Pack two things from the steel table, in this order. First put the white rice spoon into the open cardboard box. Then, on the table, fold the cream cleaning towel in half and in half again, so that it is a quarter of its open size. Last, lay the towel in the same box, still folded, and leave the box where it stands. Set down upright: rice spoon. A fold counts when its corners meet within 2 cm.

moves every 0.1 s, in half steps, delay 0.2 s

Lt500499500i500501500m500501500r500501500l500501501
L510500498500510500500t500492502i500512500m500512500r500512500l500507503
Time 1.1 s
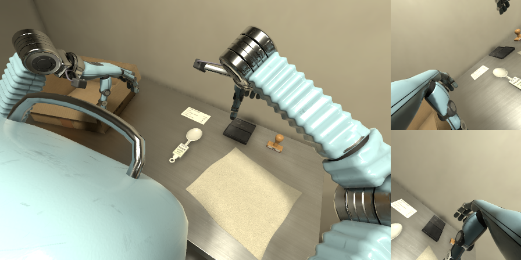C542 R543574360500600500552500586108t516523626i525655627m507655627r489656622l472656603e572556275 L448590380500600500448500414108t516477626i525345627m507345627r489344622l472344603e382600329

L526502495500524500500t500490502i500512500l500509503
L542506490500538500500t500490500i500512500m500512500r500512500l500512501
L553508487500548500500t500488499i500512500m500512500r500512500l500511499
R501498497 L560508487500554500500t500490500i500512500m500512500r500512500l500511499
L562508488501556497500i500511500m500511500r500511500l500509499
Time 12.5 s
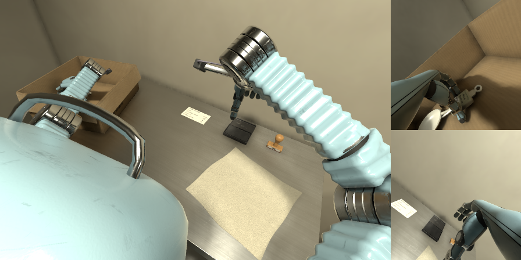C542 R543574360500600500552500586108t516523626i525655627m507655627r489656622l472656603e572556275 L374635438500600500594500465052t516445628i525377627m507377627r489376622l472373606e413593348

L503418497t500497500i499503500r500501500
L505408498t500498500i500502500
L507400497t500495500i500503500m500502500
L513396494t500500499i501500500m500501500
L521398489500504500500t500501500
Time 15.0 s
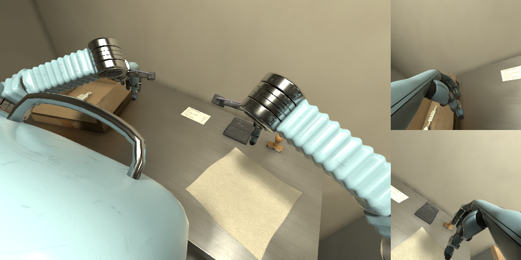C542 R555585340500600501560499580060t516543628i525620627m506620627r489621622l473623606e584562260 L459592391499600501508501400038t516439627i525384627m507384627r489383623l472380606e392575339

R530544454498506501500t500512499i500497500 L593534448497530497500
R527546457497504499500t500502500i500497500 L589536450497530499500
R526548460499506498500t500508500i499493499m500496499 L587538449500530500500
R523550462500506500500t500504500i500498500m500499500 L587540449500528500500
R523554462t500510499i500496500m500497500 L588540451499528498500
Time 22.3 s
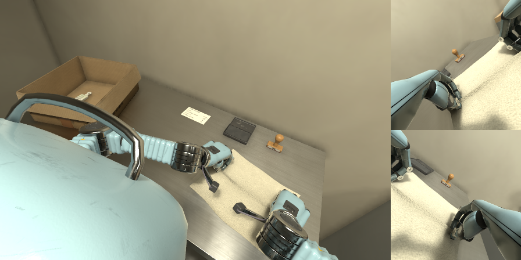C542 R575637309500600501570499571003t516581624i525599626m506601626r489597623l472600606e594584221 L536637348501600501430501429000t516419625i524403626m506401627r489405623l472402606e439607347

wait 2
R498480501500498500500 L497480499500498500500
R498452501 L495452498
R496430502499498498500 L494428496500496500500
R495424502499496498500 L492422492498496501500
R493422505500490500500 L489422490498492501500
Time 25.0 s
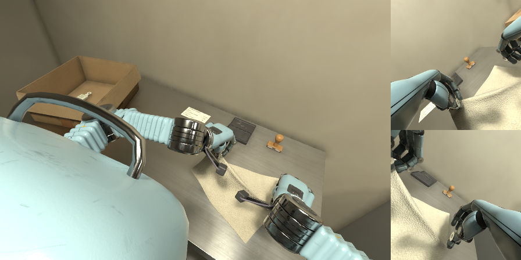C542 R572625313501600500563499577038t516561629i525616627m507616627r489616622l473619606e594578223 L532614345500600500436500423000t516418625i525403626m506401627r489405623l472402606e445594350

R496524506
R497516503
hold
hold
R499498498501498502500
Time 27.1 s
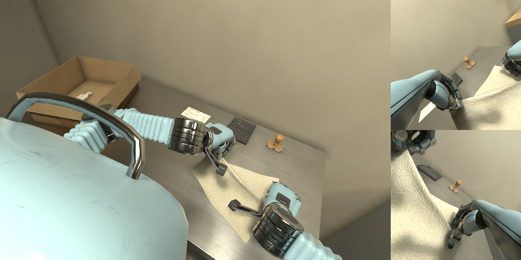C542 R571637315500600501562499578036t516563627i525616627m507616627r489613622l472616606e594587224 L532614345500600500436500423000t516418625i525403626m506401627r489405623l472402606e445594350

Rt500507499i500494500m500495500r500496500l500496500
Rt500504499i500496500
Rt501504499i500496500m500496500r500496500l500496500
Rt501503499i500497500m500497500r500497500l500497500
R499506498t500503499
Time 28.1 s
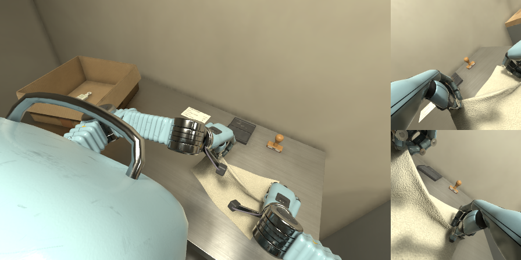C542 R571637315501600501562499578015t516576627i525606627m507608627r489605622l472607606e594587224 L532614345500600500436500423000t516418625i525403626m506401627r489405623l472402606e445594350

R502508499 L501500502
hold
Rt500501500m500498500r500498500l500498500
Rt500501500i499499500
Rt500502500m500499500
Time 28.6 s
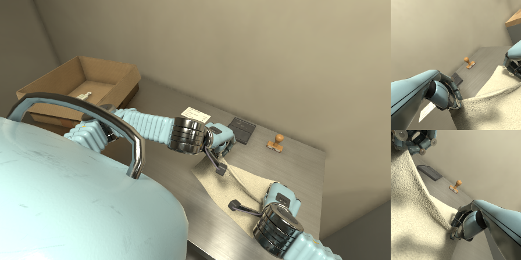C542 R571637315500600501562499578005t517580625i525600627m507602627r489599622l472602606e594587224 L532614345500600500436500423000t516418625i525403626m506401627r489405623l472402606e445594350

R499508498i500499500r500499500
hold
Rl500499500
Rm500499500
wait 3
R501484497 L498498501500498500500
R503460497 L496496500
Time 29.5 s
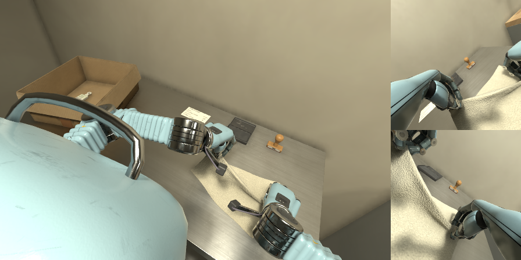C542 R571637315500600501562499578002t516582625i525600626m507601627r489597622l472600606e594587224 L532614345500600500436500423000t516418625i525403626m506401627r489405623l472402606e445594350

R503442497500498500500 L493494499500496500500
R500436496500496500500 L491494500500496500500
R501434497500496500500 L490492498500494500500e499488503
R501432497500494500500 L487488495500492500500e500478504
R500432500500488500500 L482480488500488500500e504464505
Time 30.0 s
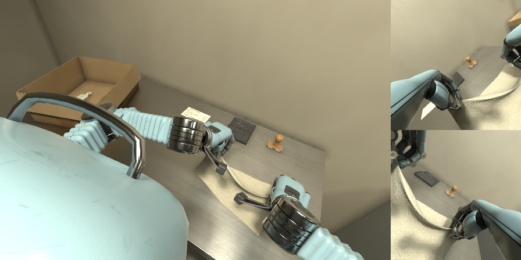C542 R571625314500600500561500579001t516582625i525599626m507601627r489597622l472600606e594580223 L531613345500600500438500421000t516418625i525403626m506401627r489405623l472402606e445593351

R496434502498482501500 L476474480500482500500e512452503
R495440504498478501500 L473466473500478500500e522434499
R494450507500476500500 L471464469498476501500e523428498
R496460506502480499500 L474468474498478501500e520430496
R495470504502484499500 L480476480499482503500e515432494
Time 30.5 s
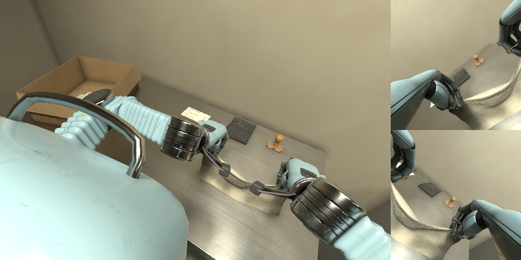C542 R570607315500600499548501588001t516582625i525599626m507600627r489597622l472600606e593570217 L525606340501600500451501413000t516418625i525403626m506401627r489405623l472402606e447582351

R497484503 L488486488e507456495
L496494495
hold
L500500500500500500500
R499498498
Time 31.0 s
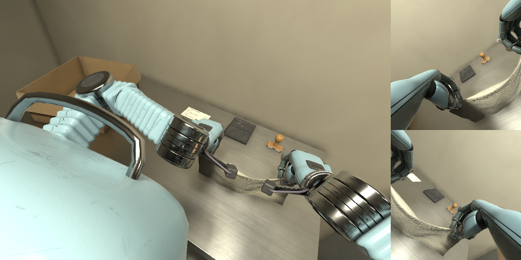C542 R570602316500600500540500592001t516582625i525599626m507600627r489597622l472600606e592567214 L521602337500600500461500408000t516418625i525403626m506401627r489405623l472402606e450569350

hold
hold
hold
hold
hold
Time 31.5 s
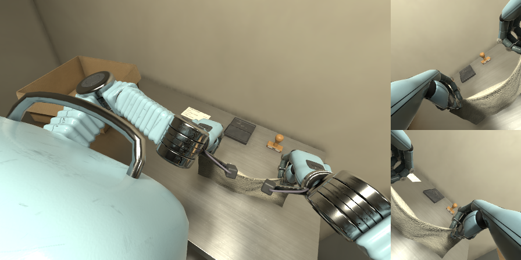C542 R570602315500600500540500592001t516582625i525599626m507600627r489597622l472600606e592567214 L521602337500600500461500408000t516418625i525403626m506401627r489405623l472402606e450569350

hold
hold
hold
hold
hold
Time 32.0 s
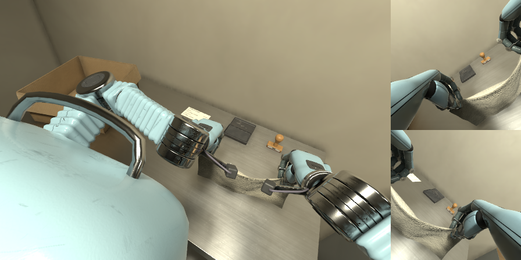C542 R570602315500600500540500592001t516582625i525599626m507600627r489597622l472600606e592567214 L521602337500600500461500408000t516418625i525403626m506401627r489405623l472402606e450569350

hold
hold
hold
hold
hold
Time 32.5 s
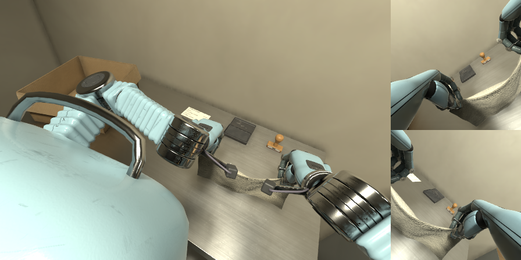C542 R570602315500600500540500592001t516582625i525599626m507600627r489597622l472600606e592567214 L521602337500600500461500408000t516418625i525403626m506401627r489405623l472402606e450569350

hold
R501502502 L501502502
R506518515 L505518515e486492502
R513534529498498501500 L509536531e473482503
R518544540 L514546542e472478501
R519550544 L517550545e480484500
R517550545 L517550545e487502501
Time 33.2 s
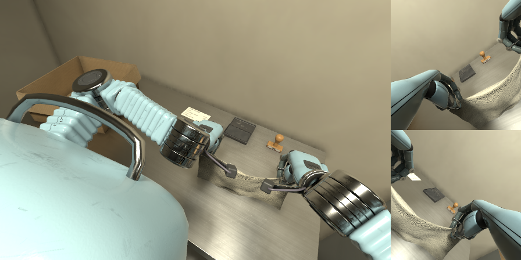C542 R571606319500600500539500592001t516582625i525599626m507600627r489597622l472600606e593570217 L522606340500600500461500408000t516418625i525403626m506401627r489405623l472402606e447568351

R517552545 L517552545
R520552546 L516552547
R520550546 L518550547
R520550546 L520550546
R519550544 L520552546
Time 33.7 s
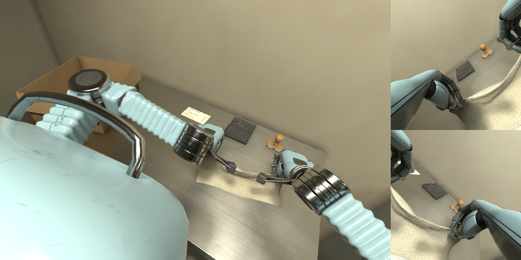C542 R577620331500600499539501592001t516582625i525599626m507600627r489597622l472600606e594580227 L527620352499600500461499408000t516418625i525403626m506401627r489405623l472402606e444570351

R519548544 L518550547
R519540544e494526531 L517542545
R516528541e494516531 L515528539
R513514534 L514516533
R508504518 L508506518
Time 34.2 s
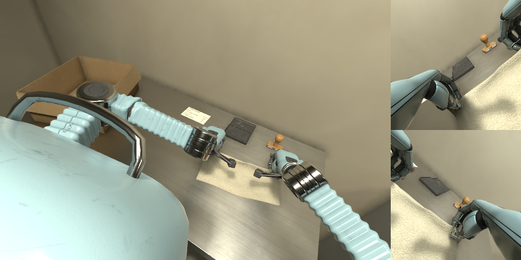C542 R582633343500600499539501592001t516582625i525599626m507600627r489597622l472600606e593589237 L532633365499600499461499408000t516418625i525403626m506401627r489405623l472402606e445578352

hold
R500498500
L498500501
Rt500501500 Lt500499500
Rt500498500i500502500m500502500r500503500l500503500 Lt500501501i500498501m500498501r500497500l500497500
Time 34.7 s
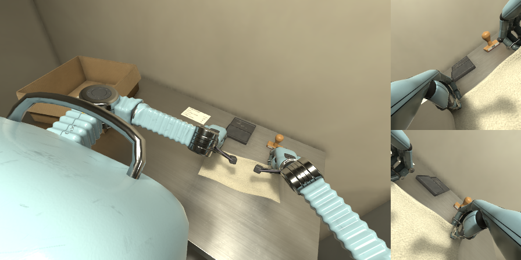C542 R584635348500600499539501592001t516582625i525599626m507600627r489597622l472600606e592590240 L534635369500600500461500408000t516419625i525403626m506401627r489405623l472402606e445580352

Rt500492503i500506501m500505501r500508500l500508500 Lt500507502i500493501m500494500r500491500l500491500
Rt500488504i500508501m500507501r500511500l500511500 Lt500510503i500490501m500491500r500488500l500488500
Lt500509502i500492500r500490500l500490500
Ri500503500m500503500
Lt500502501i500498500
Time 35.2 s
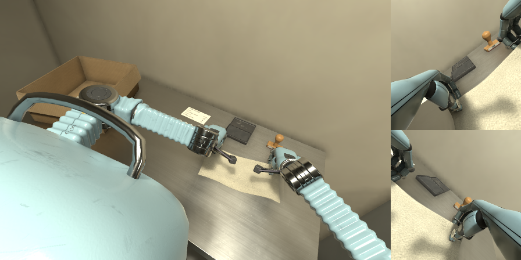C542 R584635348500600499539501592014t516575628i525605627m507605627r489605622l472608607e592590240 L534636370500600500461500408012t516424627i525396627m506395627r489396623l472393606e445580352

Ri500501500
hold
hold
hold
hold
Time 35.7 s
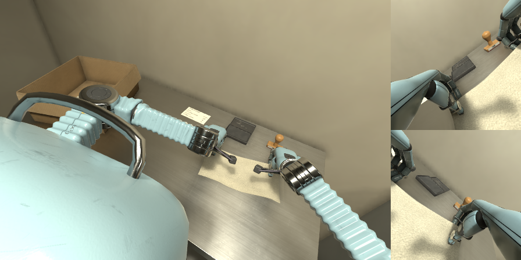C542 R584635348500600499539501592021t516570629i525608627m507608627r489609622l472611606e592590240 L534636370500600500461500408021t516430629i525392627m506392627r489391623l472388606e445580352

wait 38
R500496500i500501500m500501500r500501500l500502500 L499494498i500499500m500499500r500499500l500499500
R499476498t500493499i500508500m500508500r500508500l500509500 L499476498t500507499i500492500m500492500r500492500l500492500
R497456497500496500500t500494499r500508500 L502456499500502500500
R490456493502486499500t500497499 L505458498500514500500t500506499
R482470488500476500500t500495500 L510470493500526500500
R478484484500468500500t500499499 L512484493500532500500t500501498
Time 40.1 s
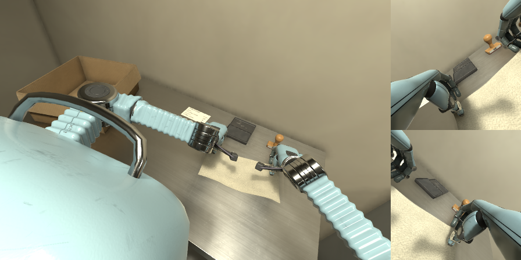C542 R584631348500600500538500593032t516566628i525615627m507615627r489615622l472619607e592588240 L534631370500600500460500408033t516435629i525385627m506385627r489385623l472382606e445578352

R475490483501464502500t500499498 L514490492500536500500t500501499
R477496482501462502500 L514494492499536498500
R477496482500462500500 L514496492499536498500
R475494483498464501500 L515496494500536500500
R475494483498464501500 L515494494500538500500
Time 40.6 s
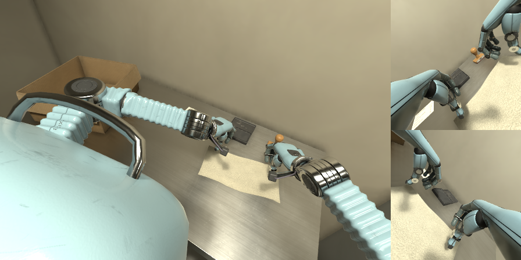C542 R578626344500600500509500600037t516562627i525616627m507616627r489617622l472620606e594584233 L538626368500600500435500424037t516438627i525384627m506384627r489383623l472381606e438575352

R476496484501464502500t500499500 L514494492499538498500
R478496484501464502500 L512496493499536498500e487492499
R477496482500464500500e500500500 L512496493499536498500e493488499
R477496482498464501500 L515494494500536500500
R475494483498464501500 L515494494500536500500
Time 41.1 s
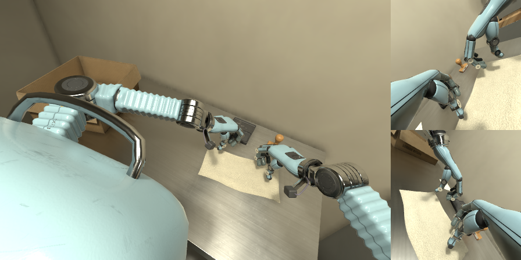C542 R571625340500600500475500597037t516562627i525616627m507616627r489617622l472620606e594583230 L542625366499600500413499452037t516438627i525384627m506384627r489383623l472381606e433574352

R475496483500464500500 L514496492499534498500
R475496483500464500500 L514496492499534498500
R475494483498464501500 L515494494500536500500
R475496483498462501500 L515494494502536499500
R476496484500462500500 L514496492502536499500
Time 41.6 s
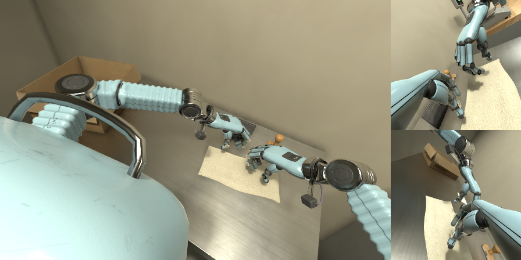C542 R565623335501600501443500582037t516562627i525616627m507616627r489617622l472620606e594586232 L546624363500600499401500484037t516438627i525384627m506384627r489383623l472381606e434574352

R473500488498464501500 L516500491500536500500
R469506494498464501500 L524506490500536500500
R465524511498466501500 L535522485500536500500
R462536528500468500500 L543536479500534500500
R465536530500474500500e478516564 L539538481500526500500
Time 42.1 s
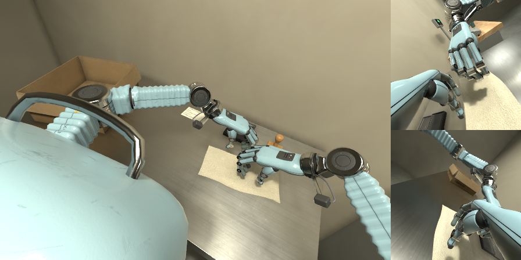C542 R557623331500600500418500557037t516562627i525616627m507616627r489617622l472620606e592590240 L551623361500600500402500518037t516438627i525384627m506384627r489383623l472381606e443581352

R474528525499482498500 L529528485502518499500
R484514514 L514514492
R493504503500498500500
L500500500500500500500
hold
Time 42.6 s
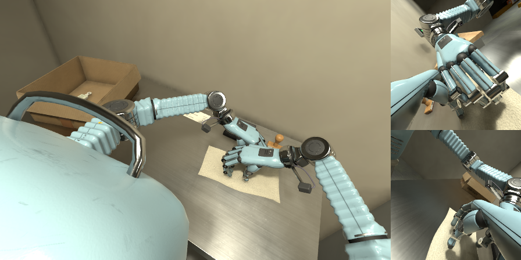C542 R550631338500600499408500539037t516562627i525616627m507616627r489617622l472620606e587594254 L560631357500600500408500539037t516438627i525384627m506384627r489383623l472381606e458588348

hold
L499498498
hold
R504502500500498500500 L502500499500498500500
R509506500502494499500 L503504503499494498500
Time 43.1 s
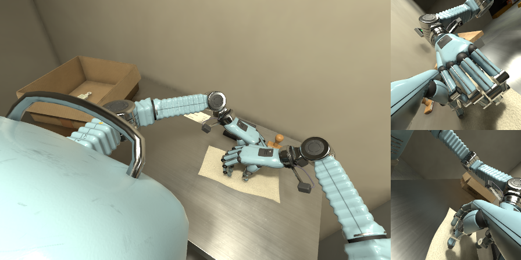C542 R550631338500600500408500539037t516562627i525616627m507616627r489617622l472620606e587594254 L560631357500600500408500539037t516438627i525384627m506384627r489383623l472381606e458588348

R511512500503494501500 L505510502501494497500
R509518500501496502500 L503514501501496497500
R506522499 L502516499500496500500
R503520501500498500500 L500514500
R500512500 L500508500
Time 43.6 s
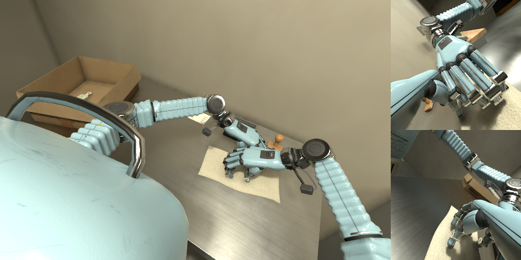C542 R552634338499600501407499536037t516562627i525616627m507616627r489617622l472620606e586596255 L561634357501600500407501535037t516438627i525384627m506384627r489383623l472381606e457589349

hold
L499500498
L499502498
R500502500 L500504500
R500504500
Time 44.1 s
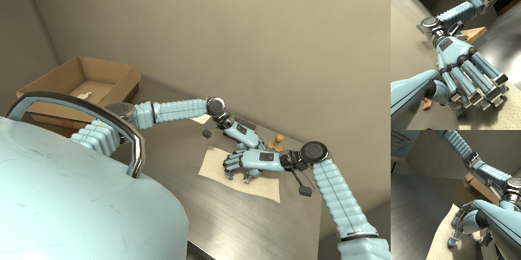C542 R552637338499600501406499535037t516562627i525616627m507616627r489617622l472620606e586597256 L561635357501600500406501535037t516438627i525384627m506384627r489383623l472381606e457590348

Rt500502500i500499500m500499500r500494500l501494500 L499502498t500498500i500501500r500506500l500506500
R499506498t500504500i500498500 L500504500t500496500i500502500m500501500
Rt500506500i500496500m500498500l500495500 Lt500494500i500504500m500502500
Ri500496500m500498500 L500502500r500502500
R502506499t500507499i500494500m500495500r500496500l500496500 L500502500t500494499i500505500m500505500r500504500l500504500
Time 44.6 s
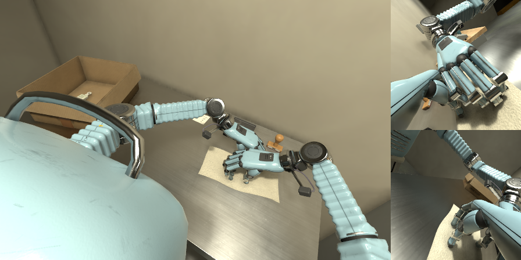C542 R552637338499600501406498535034t516565627i525615627m507615627r489611622l473615606e586597256 L561636357501600500406501535033t516435627i525385627m506385627r489388623l472386606e457591348

Rt500504499r500495500l500495500 L500504500t500497499m500504500r500505500l500505500
L500504500
Rm500498500r500497500l500497500 Lm500502500r500503500l500503500
L500504500
Rt500499500
R502506499t500499501l500499500 L498506501
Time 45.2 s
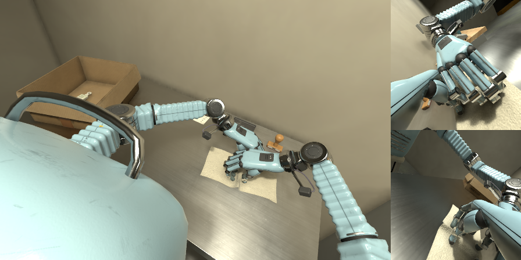C542 R552637338499600501406498535022t516571626i525609627m507610627r489606622l472609606e586598256 L561637357501600500406501535023t516430626i525391627m506390627r489394623l472392606e457591348

R502508499r500499500
Rt500502499i500496500m500496500r500495500l500495500 L498506501500500500500t500501500r500501500
R500508500 Lt500499500i500504500m500504500r500505500l501505500
Rt500502500i500498500r500498500l500498500 Lt500499501r500504500l500504500
Rt500498502i500502501m500502500r500505500l500505500 L500508500t500500501i500501500m500500501r500498500l500498500
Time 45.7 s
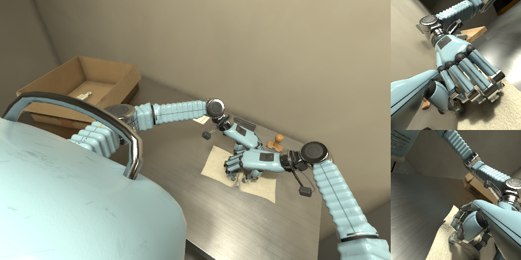C542 R552637338499600501406499535020t516572627i525607627m507608627r489603622l472606606e586597256 L561637357501600500406501535021t516429627i525391627m506391627r489395623l472393606e457591348

Rt501497501i500505500m500505500r500510500l500510500 Lt501501500i500496500m500496500r500491500l500491500
Rt500494500i500506500m500506500r500510500l500510500 L500508500t500506499i500494500m500495500r500490500l500490500
Rt501494498 Lt500506498
Rt501494497i500503500 L500506500t500506498m500498500
Rt501500498 Lt501499498
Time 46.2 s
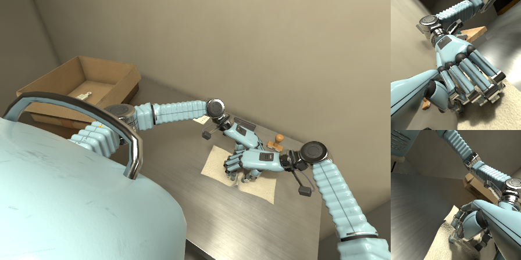C542 R552637338499600501406499535021t516572627i525610627m507610627r489610623l472612607e586597256 L561637357501600500406501535022t516429627i525390627m506390627r489391623l472388606e457591348

Rt501500498
Rt500500501 Lt501497500
Rt499497502i500501501 L500506500t500502502
Rt499495503 Lt499503502
Rt499494499i501501501 Lt499507500i501499501
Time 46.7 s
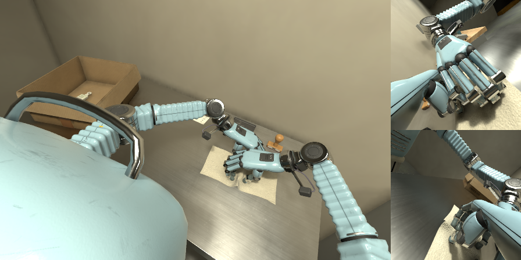C542 R552637338499600501406498535026t517569624i525612627m507612627r489612622l472615607e586598256 L561637357501600500406501535025t517430625i525389627m506389627r489388623l472386606e457592348

Rt500501497 Lt500500497
R500508500 Lt500500498
Rt500501500i500497500m500498500r500493500l500493500
Rt500499501i499495500m500496500 Lt500504499i499500500
R501508497t500501501i499495500r500494500 Lt500503500i499501500r500506500l500506500
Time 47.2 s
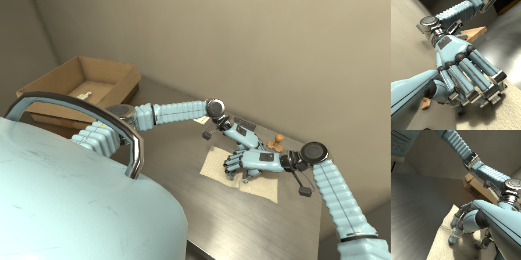C542 R552637338499600501406498535026t516570626i525612627m507612627r489612622l472615606e586598256 L561637357501600500406501535025t517430626i525389627m506389627r489388623l472386606e457592348

Rt500504500i499495500m500496500r500497500l500497500 Lt500501500i499503500m500501500
R502508499i500496500r500497500l500497500 Lt499499500i500504500m500502500
Rt500501499m500498500r500497500l500497500
Rt500502499i500497500m500498499l500497500 L498508501t500498500
Rt500502499i500497500m500497500r500498500 Lt500498500i500502500m500502500r500501499l500501500
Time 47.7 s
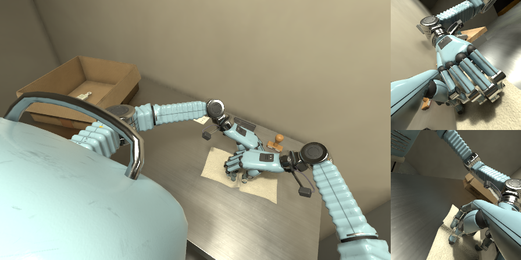C542 R552637338499600501406498535018t516571626i524606626m507606627r489604623l472606606e586598255 L561637357502600499406502535022t517429626i524391627m506389627r489394623l472391606e457592348

Rt500503500i500495500m500494500r500494500l500494500 Lt500498500i500502500r500502499l500502500
R500508500t500502499 Lt500499500i500503500m500502500r500502500
Rt501503498i500496500 L500508500t500496498i500506500m500506500r500506500l501506500
Rt500503499m500498500r500498500l500498500
R500506500t500503499i500497500
